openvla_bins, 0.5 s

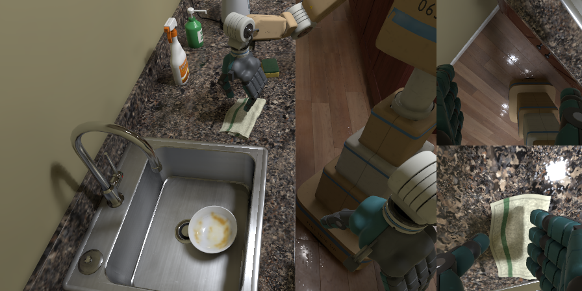R 85 -185 1065, 8 63 77, 88 31 -35, 61, tips 0 -45 181, 43 42 184, 14 42 184, -14 42 184, -43 42 184. L 300 224 582, 8 64 77, -58 -60 56, 156, tips 0 97 180, 43 -93 183, 14 -93 183, -14 -93 183, -43 -93 183. Camera 1650, -8 -64 -77

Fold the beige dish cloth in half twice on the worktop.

98 135 132 128 122 123 80 128 132 128 128 124 128 128 124 128 128 124 128 128 124 128 128 128 128 128 128 128 255 128 128 128 128 128 128 128 128 128 128 128 128 128 128 128
